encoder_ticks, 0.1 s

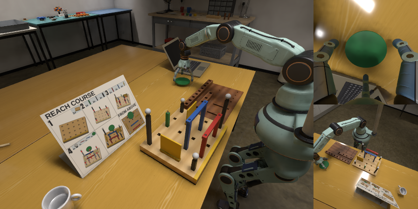R joints 20 64 47 4 60 -24, 613 -240 772, 0 0 -100, 100 4 0, 137, tips 0 -77 146, 67 38 147, -66 38 147. Torso joints 248. Base. Camera 90 865 1373, 47 -67 -58, -82 -57 -1
2279,2782,2583,2089,2727,1774,137,0,-77,146,67,38,147,-66,38,147,248,0,0,2048

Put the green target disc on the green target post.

2279,2796,2575,2089,2720,1774,138,0,-76,147,66,38,147,-66,38,147,248,0,0,2048
